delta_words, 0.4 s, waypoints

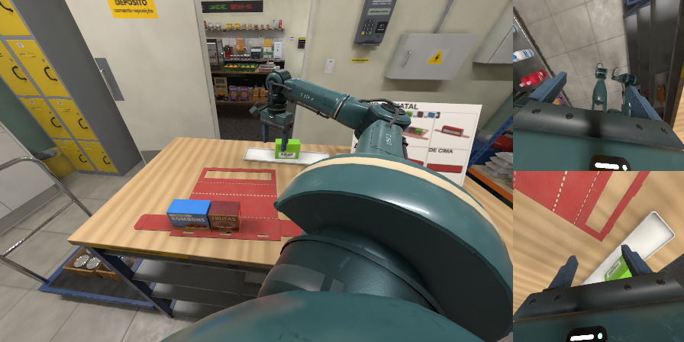R 67 311 571, 0 100 -1, -68 1 73, 80. L -391 261 -75, 0 100 0, 58 0 81, 110. Base. Head -54 38. Camera 453, 0 61 79, 100 0 0

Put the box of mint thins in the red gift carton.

R right 36 down 3 away 60 cw 26 L right 0 B500500500
